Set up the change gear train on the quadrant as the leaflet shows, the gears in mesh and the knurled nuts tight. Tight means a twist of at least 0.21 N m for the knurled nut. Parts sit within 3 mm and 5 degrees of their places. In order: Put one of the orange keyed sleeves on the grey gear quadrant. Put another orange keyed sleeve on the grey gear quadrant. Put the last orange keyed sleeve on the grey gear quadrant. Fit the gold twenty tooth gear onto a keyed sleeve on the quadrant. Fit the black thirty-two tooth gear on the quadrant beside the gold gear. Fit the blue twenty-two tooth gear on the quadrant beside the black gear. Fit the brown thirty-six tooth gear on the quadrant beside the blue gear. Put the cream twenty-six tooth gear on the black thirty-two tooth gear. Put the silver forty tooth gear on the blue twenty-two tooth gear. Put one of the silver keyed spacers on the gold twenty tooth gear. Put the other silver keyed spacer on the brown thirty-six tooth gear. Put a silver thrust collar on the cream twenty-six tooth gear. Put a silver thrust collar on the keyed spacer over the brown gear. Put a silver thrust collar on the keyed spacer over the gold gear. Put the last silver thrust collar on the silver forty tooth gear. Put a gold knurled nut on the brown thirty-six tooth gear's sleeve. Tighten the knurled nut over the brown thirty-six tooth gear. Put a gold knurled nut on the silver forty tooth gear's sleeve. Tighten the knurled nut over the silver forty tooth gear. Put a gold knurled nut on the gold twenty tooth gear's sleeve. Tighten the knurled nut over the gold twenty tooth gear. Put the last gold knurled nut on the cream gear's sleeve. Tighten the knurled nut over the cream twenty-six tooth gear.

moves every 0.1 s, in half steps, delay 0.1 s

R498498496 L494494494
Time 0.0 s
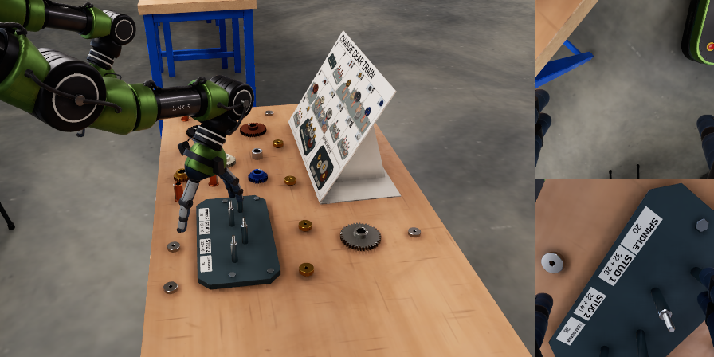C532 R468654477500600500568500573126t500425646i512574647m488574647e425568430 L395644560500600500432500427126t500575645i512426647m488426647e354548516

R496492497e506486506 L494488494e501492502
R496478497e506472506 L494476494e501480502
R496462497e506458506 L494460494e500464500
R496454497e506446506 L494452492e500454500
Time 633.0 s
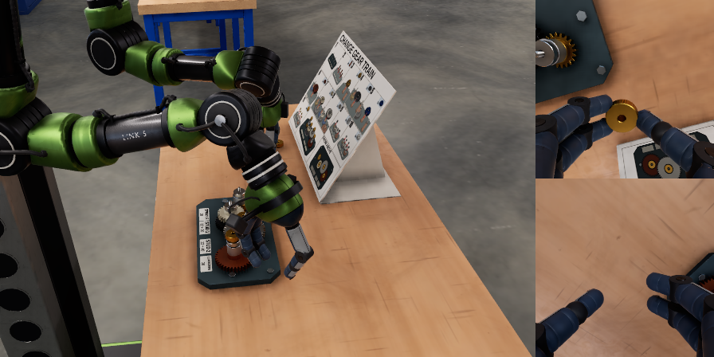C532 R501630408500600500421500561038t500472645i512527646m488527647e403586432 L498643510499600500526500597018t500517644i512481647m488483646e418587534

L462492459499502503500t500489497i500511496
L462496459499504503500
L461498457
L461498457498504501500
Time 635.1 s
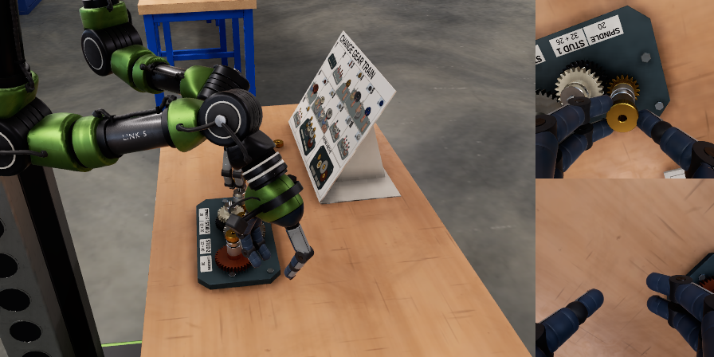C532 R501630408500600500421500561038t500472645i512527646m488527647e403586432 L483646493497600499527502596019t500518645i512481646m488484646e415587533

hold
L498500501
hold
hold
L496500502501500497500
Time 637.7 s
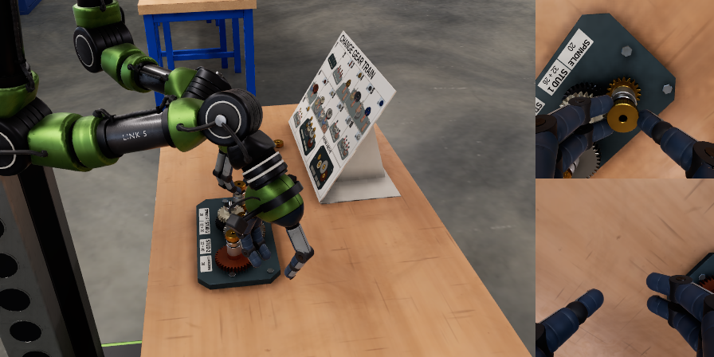C532 R501630408500600500421500561038t500472645i512527646m488527647e403586432 L483649492498600501575501567019t500518645i512482646m488484646e409588539

L495500498500552500500
L495500498499552498500
L495500498499552498500
L495500498499552498500
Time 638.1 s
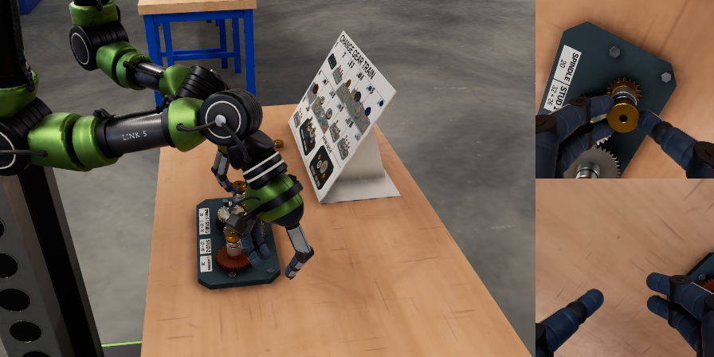C532 R501630408500600500421500561038t500472645i512527646m488527647e403586432 L483649492498600501590501543018t500519645i512482646m488484646e406588542

L495500498500552500500
L496500500500552500500
L496500500500552500500
L495500498498552501500
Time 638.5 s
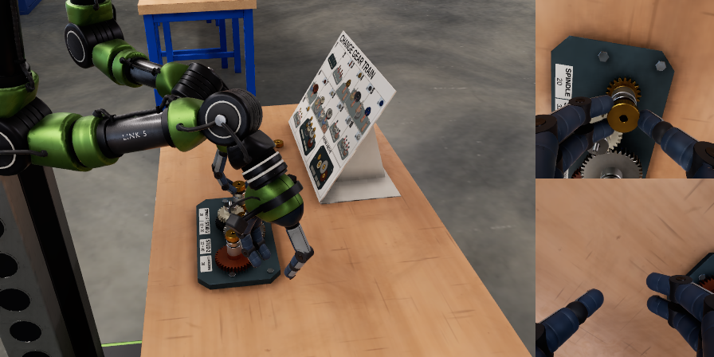C532 R501630408500600500421500561038t500472645i512527646m488527647e403586432 L483649491499600502599501516018t500519645i512482646m488484646e402587545

L495500498498552501500
L494500497498552501500
L494502497500552500500
L494502497499552498500
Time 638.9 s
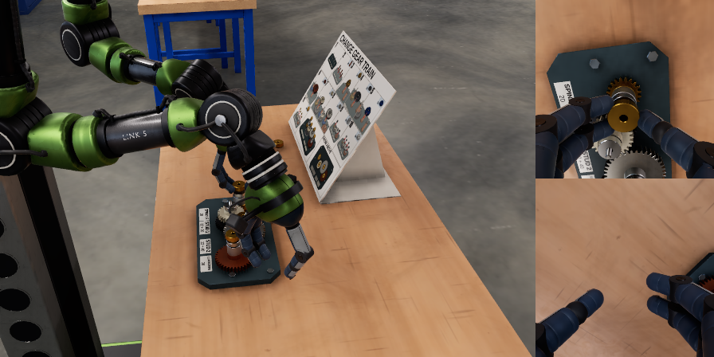C532 R501630408500600500421500561038t500472645i512527646m488527647e403586432 L483649491499600502599501487018t500519645i512482646m488485646e399587547

L492502498499550498500m500506499
L495502498498536501500
L495502498
L495502498498508501500
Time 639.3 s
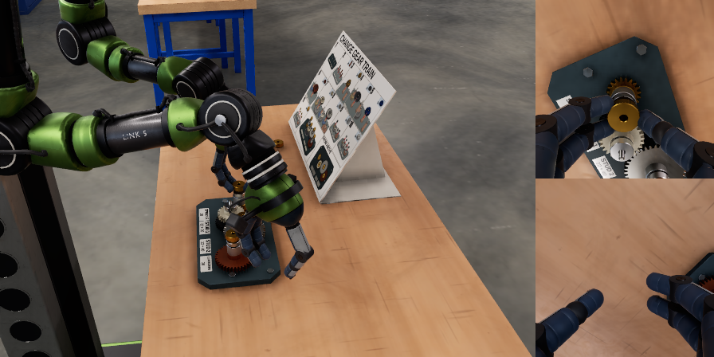C532 R501630408500600500421500561038t500472645i512527646m488527647e403586432 L483649491500600502593501464018t500519645i512482646m488485646e397586548

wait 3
Lt500490497i500507498m500505499
Lt500497499i500503499m500502499
Lt500501500i500499500m500499500
Lt500502500i500498500m500498500
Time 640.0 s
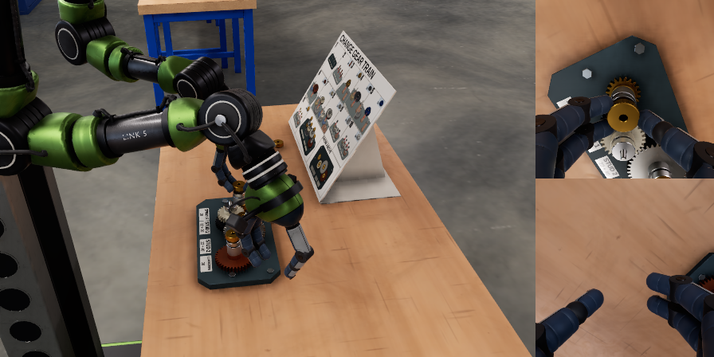C532 R501630408500600500421500561038t500472645i512527646m488527647e403586432 L483649491500600502592500461019t500519645i512481646m488484646e397586548

Lt500503500i500497500m500496500
Lt500504500i500496500m500495500
Lt500505500i500495500m500493500
Lt500503500i500497500
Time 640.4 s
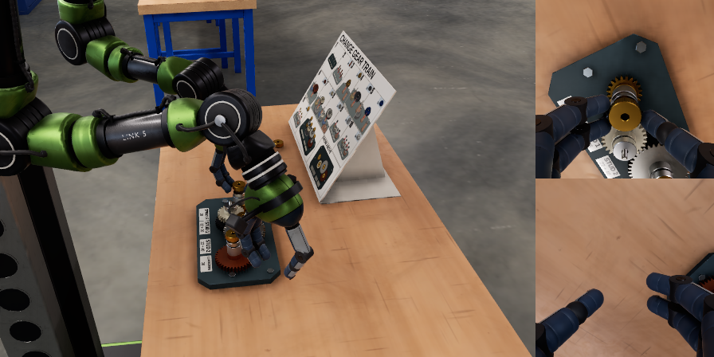C532 R501630408500600500421500561038t500472645i512527646m488527647e403586432 L482649491500600502592501462027t500523645i512478646m488480646e397586548

L498498501500494500500
L498498501500462500500
L498498501500424500500
L498498501500394500500
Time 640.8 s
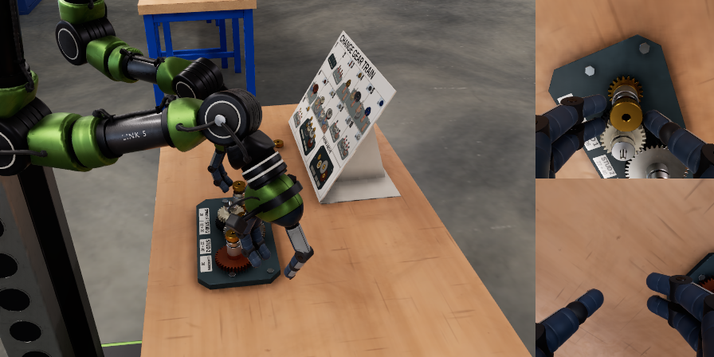C532 R501630408500600500421500561038t500472645i512527646m488527647e403586432 L482649491499600502596501471033t500526645i512476646m488476646e397586548

L501498502499378498500
L501498502501372497500
L503496501501370497500
L502496499501370497500
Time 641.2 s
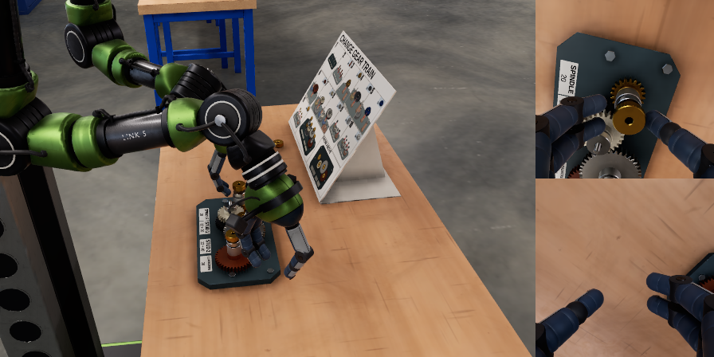C532 R501630408500600500421500561038t500472645i512527646m488527647e403586432 L482649491498600500594502534033t500526645i512476646m488476646e402587545

L500494500501370497500
L500496500501370497500
L501496502502376499500
L501498502503410501500
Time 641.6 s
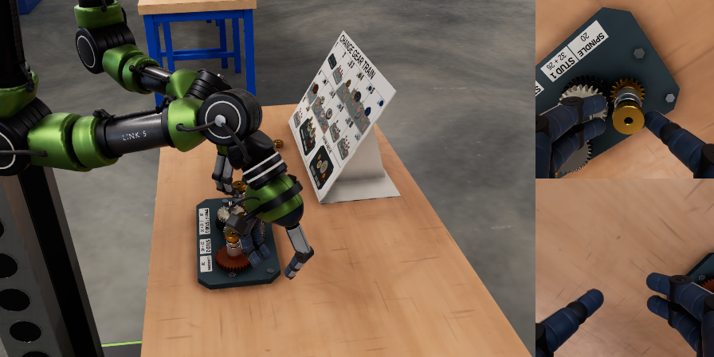C532 R501630408500600500421500561038t500472645i512527646m488527647e403586432 L482649491500600499549501587033t500526645i512476646m488476646e411588537

L499498503503448501500
hold
hold
hold
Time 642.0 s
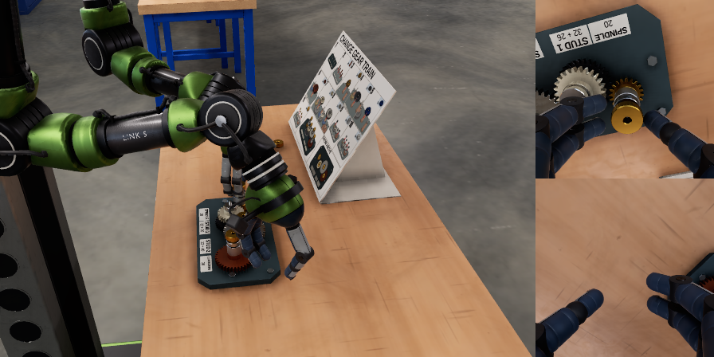C532 R501630408500600500421500561038t500472645i512527646m488527647e403586432 L483649492500600500521500598033t500526645i512476646m488476646e416587533

hold
Lt500496500i500503500m500504500
Lt500495500i500504500m500505500
hold
Lt500501500i500504500m500505500
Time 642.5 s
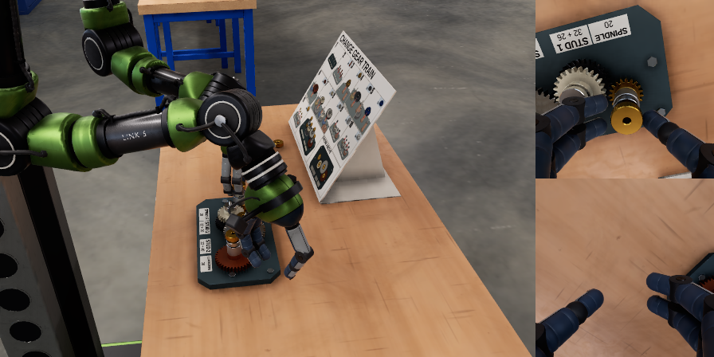C532 R501630408500600500421500561038t500472645i512527646m488527647e403586432 L482649492500600500520500598029t500524645i512477646m488478646e416587533

Li500504500m500505500
Lt500501500
Li500504500m500505500
Li500504500m500505500
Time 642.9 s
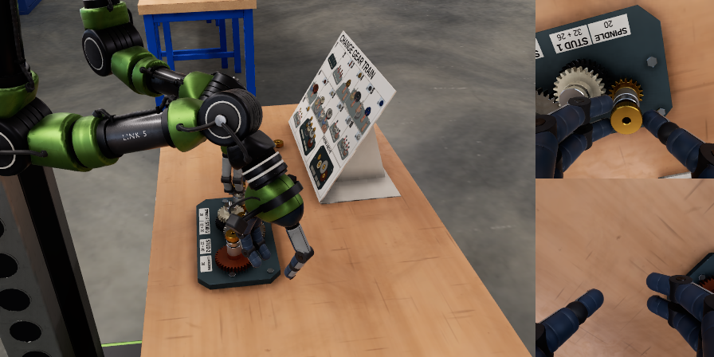C532 R501630408500600500421500561038t500472645i512527646m488527647e403586432 L482649492500600500520500598024t500524646i512482646m488484647e416587533

L498500501500506500500m500502500
L498498501500532500500i500504501m500499500
L498498501498564501500i500504501
L496498502500588500500t500495498i500502499m500505498
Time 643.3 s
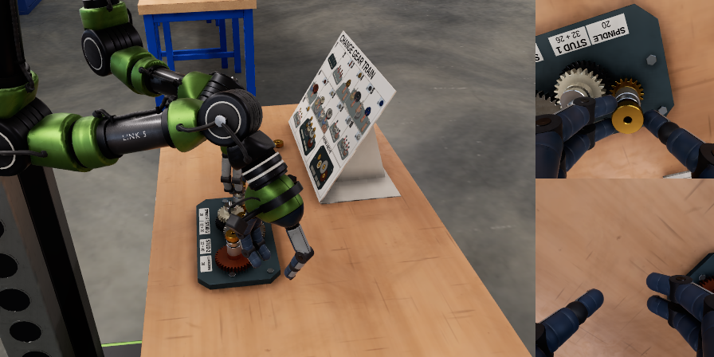C532 R501630408500600500421500561038t500472645i512527646m488527647e403586432 L483649491499600500528500596023t500525646i512485647m488485647e415587533

L497500504499602498500t500491497i500505497m500508497
L497500504499606498500
L497500504499606498500t500491498i500507497m500507498
L499498503499606498500t500491498i500508497m500508498
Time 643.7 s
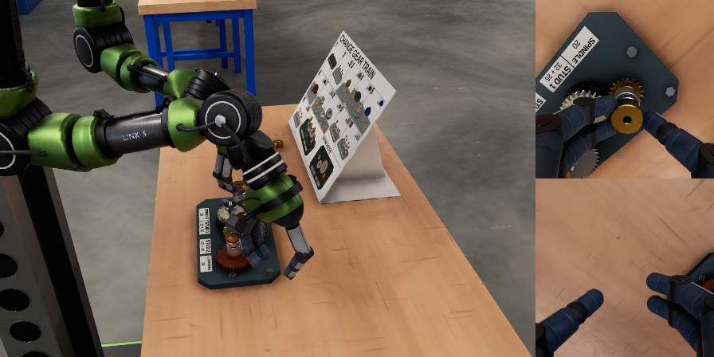C532 R501630408500600500421500561038t500472645i512527646m488527647e403586432 L483649491499600500574501568020t500523645i512485646m488487646e409588539

L499498503499608498500t500490497i500510496m500509497
L498498501499608498500t500489497m500510497
L498498501499608498500i500511496
L498498501499606498500
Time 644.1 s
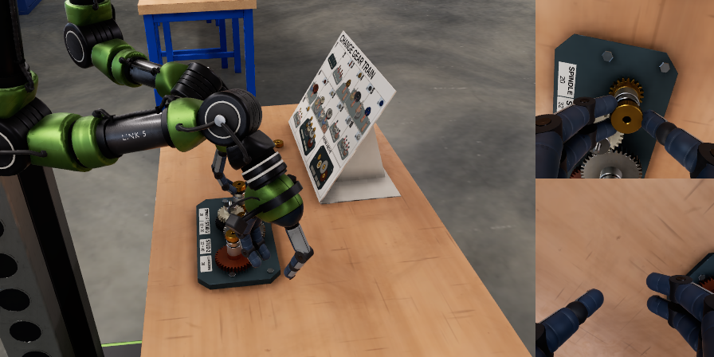C532 R501630408500600500421500561038t500472645i512527646m488527647e403586432 L482649491498600501599502515019t500522645i512485646m488487646e402587545

L498498501498602496500
L500498500498574496500
hold
hold
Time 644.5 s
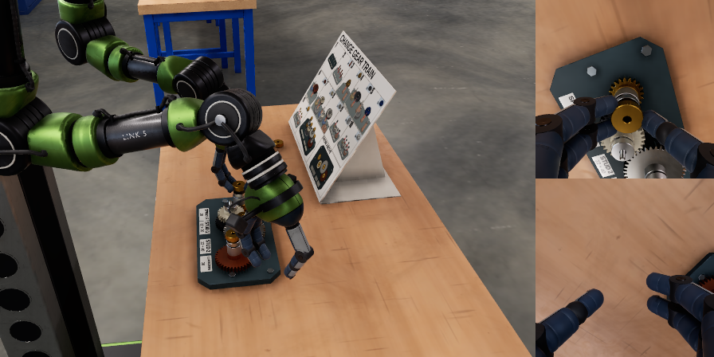C532 R501630408500600500421500561038t500472645i512527646m488527647e403586432 L482649492499600501594501466019t500522645i512485646m488487647e397586548

L500498500499506498500
hold
hold
hold
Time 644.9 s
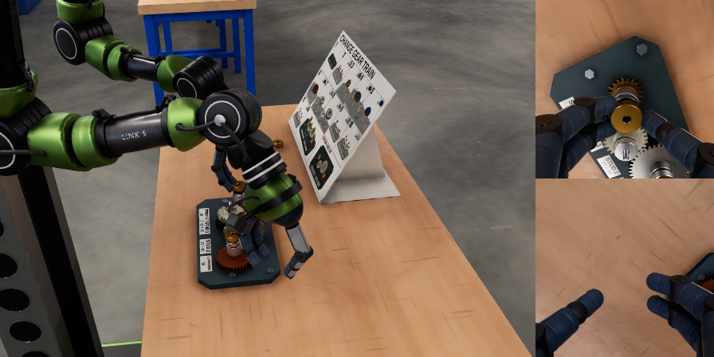C532 R501630408500600500421500561038t500472645i512527646m488527647e403586432 L482649492500600500592500462019t500522645i512485646m488487647e396586549

Lt500492497i500508497m500507497
Lt500497499i500503499m500502499
Lt500501500i500499500m500499500
Lt500502500i500498500m500498500
Lt500504500i500497500m500497500
Lt500504500i500496500m500496500
Li500493499m500490499
Lt500500501i500494500m500491500
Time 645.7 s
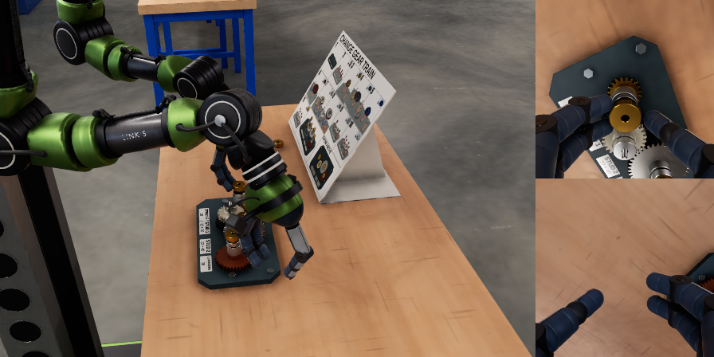C532 R501630408500600500421500561038t500472645i512527646m488527647e403586432 L483648491500600500592500462028t500526645i512480647m488482647e396586548

Lt500499500i500496500m500494500
Lm500498500
L497500499500494500500
L497500499501462502500
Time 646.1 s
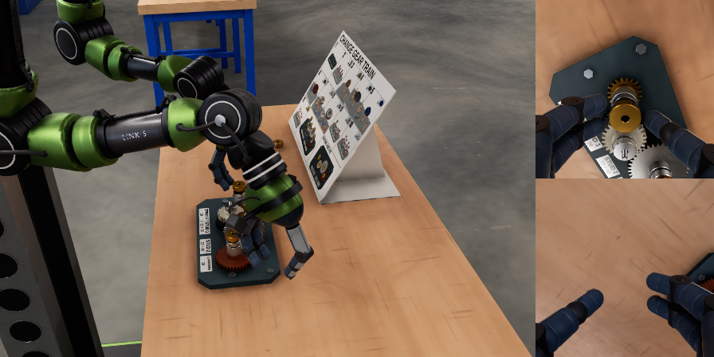C532 R501630408500600500421500561038t500472645i512527646m488527647e403586432 L483649491500600500592500462033t500526645i512476647m488475647e396586548

L498500501501424502500
L498498501500394500500
L500498500501378497500
L502498499501372497500
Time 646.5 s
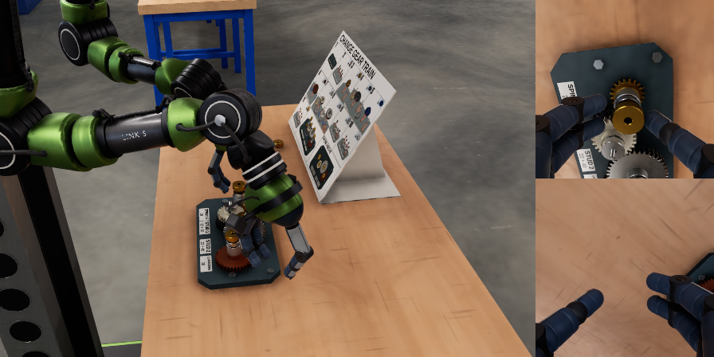C532 R501630408500600500421500561038t500472645i512527646m488527647e403586432 L482649492498600500600502500033t500526645i512476647m488475646e398587548

L502498499501370497500
L502498499501370497500
L502498499502370499500
L500498500502370499500
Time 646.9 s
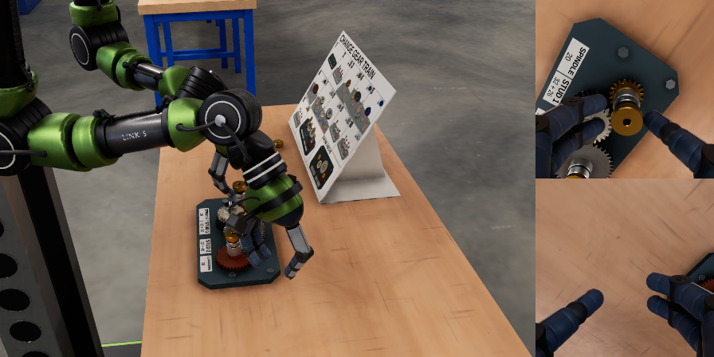C532 R501630408500600500421500561038t500472645i512527646m488527647e403586432 L482649492499600499576501565033t500526645i512476647m488475646e406588542

L500496500503376501500
L499496503503410501500
hold
L498498501501478502500
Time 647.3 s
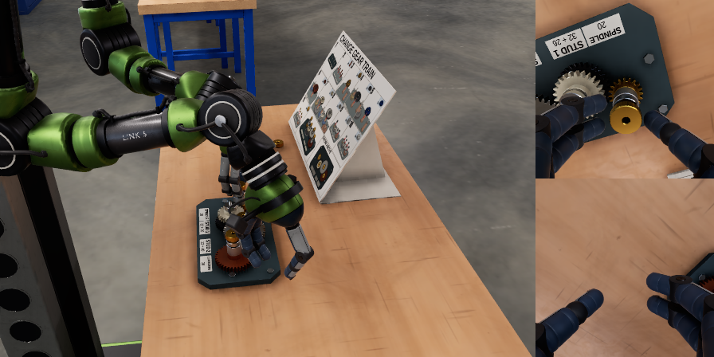C532 R501630408500600500421500561038t500472645i512527646m488527647e403586432 L483649492500600500526500597033t500526645i512476647m488475646e414587534

hold
hold
L498500501
Lt500497500i500504500m500504500
Lt500496500i500505500m500505500
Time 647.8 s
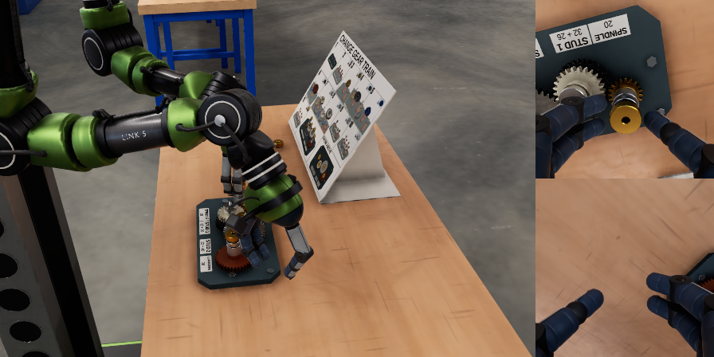C532 R501630408500600500421500561038t500472645i512527646m488527647e403586432 L482648492500600500520500598033t500526645i512476647m488475646e416587533

Lt500496500i500505500
Lt500496500i500505500m500505500
Lt500501500i500505500m500505500
Li500505500m500505500
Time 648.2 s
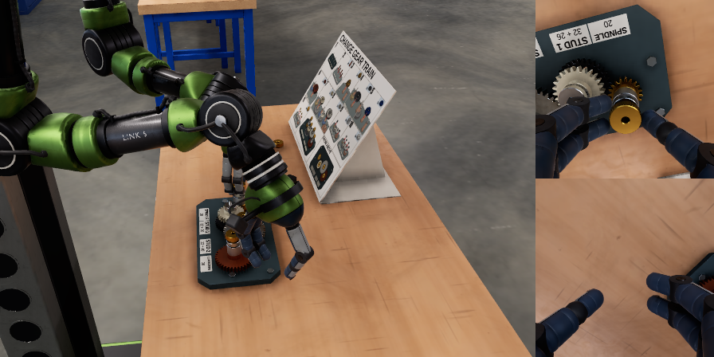C532 R501630408500600500421500561038t500472645i512527646m488527647e403586432 L483649492499600500520500598025t500522645i512481647m488480646e416587533

Li500505500m500505500
Li500500499m500502500
Lt500495499i500503499m500503499
Lt500490497i500507497m500506497
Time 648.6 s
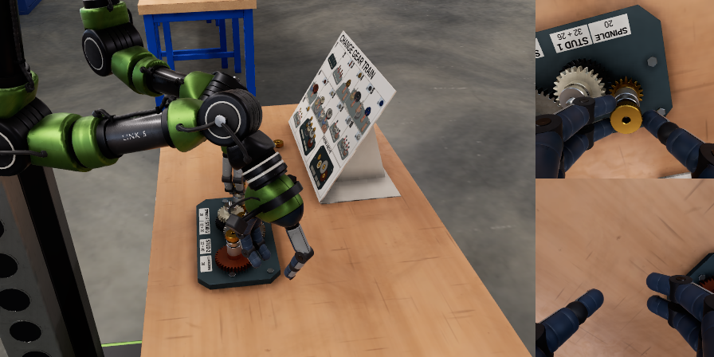C532 R501630408500600500421500561038t500472645i512527646m488527647e403586432 L483649492499600500520500598023t500524645i512484647m488484647e416587533

L496500502500506500500t500486495i500510496m500509496
L496500502500534500500t500488496
L496498502500564500500i500510497m500509497
L496498502500590500500
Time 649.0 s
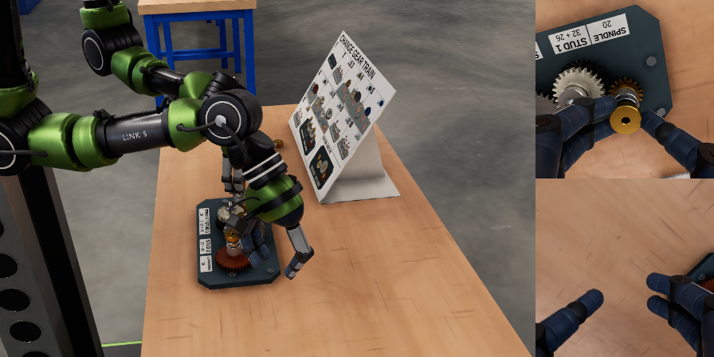C532 R501630408500600500421500561038t500472645i512527646m488527647e403586432 L483649492499600500524500597019t500521644i512485646m488485646e415587533

L496498502499602498500
L496498502499606498500
L498500501499608498500
L498500501499608498500
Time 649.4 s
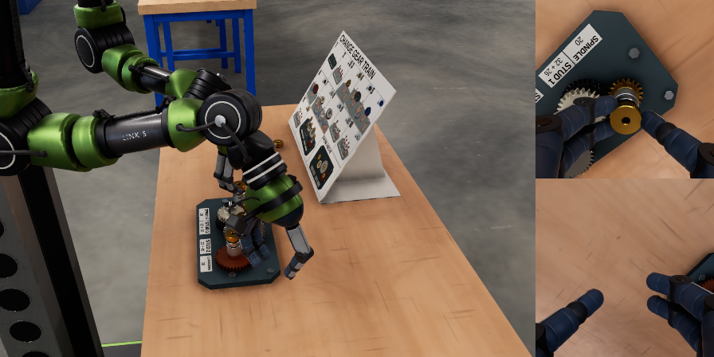C532 R501630408500600500421500561038t500472645i512527646m488527647e403586432 L483649492499600500568501573019t500521644i512485646m488485646e409588539

L498500501499608498500
L496500502499608498500
L498500501499608498500
L498500501499608498500
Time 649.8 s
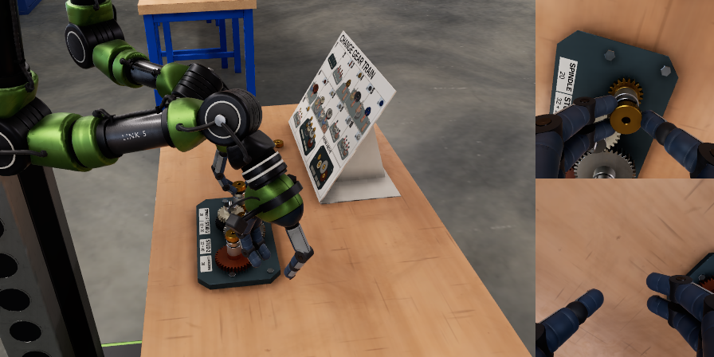C532 R501630408500600500421500561038t500472645i512527646m488527647e403586432 L483649492498600500597502523019t500521644i512485646m488486646e402587545

L498498501498602496500
L498498501498574496500
hold
hold
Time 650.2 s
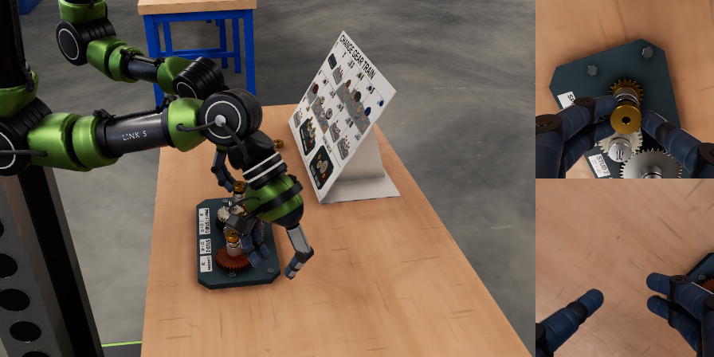C532 R501630408500600500421500561038t500472645i512527646m488527647e403586432 L483649492499600501595501469019t500521644i512485646m488486646e397586548

hold
hold
hold
Lt500492498i500508497m500506498
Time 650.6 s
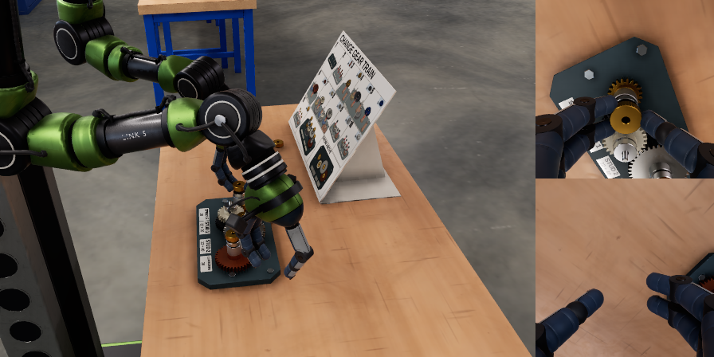C532 R501630408500600500421500561038t500472645i512527646m488527647e403586432 L483649492500600500592500462021t500522645i512484647m488485646e396586548

Lt500497499i500503499m500502499
Lt500501500i500499500m500499500
Lt500502500i500498500m500498500
Lt500503500i500497500m500497500
Lt500504500i500496500m500496500
Lt500503500
Lt500499500i500494500m500494500
L498500501500494500500t500498500
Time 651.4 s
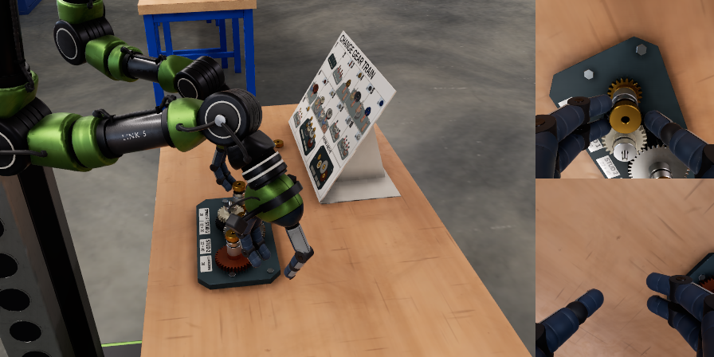C532 R501630408500600500421500561038t500472645i512527646m488527647e403586432 L483649492500600500592500462029t500526645i512480647m488481646e396586548

L498500501500462500500t500499500
L498500501500424500500
L500498500500394500500t500501501m500499500
L502498499501378497500
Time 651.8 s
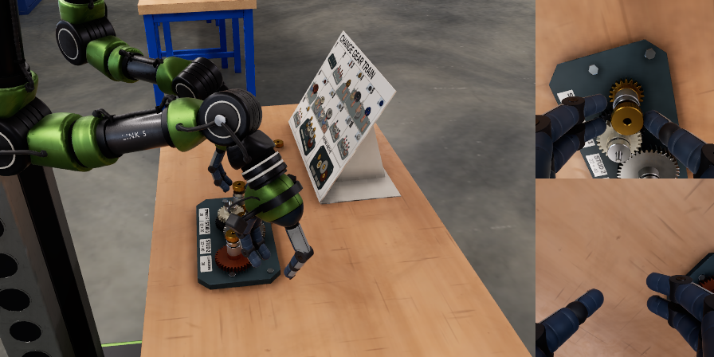C532 R501630408500600500421500561038t500472645i512527646m488527647e403586432 L482649492499600500599501484032t500525645i512476647m488476646e397586548

L501496497501372497500
L501496497501370497500
L499496498501370497500
L500498500502370499500
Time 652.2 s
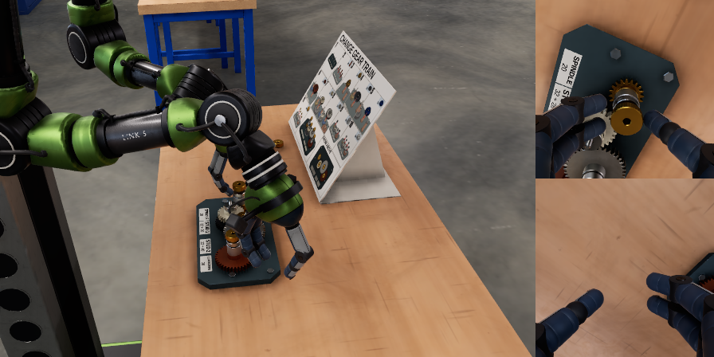C532 R501630408500600500421500561038t500472645i512527646m488527647e403586432 L482649492499600499586501550033t500526646i512476647m488476646e404587544

L500498500502370499500
L498498501503378501500
L498498501503410501500
hold
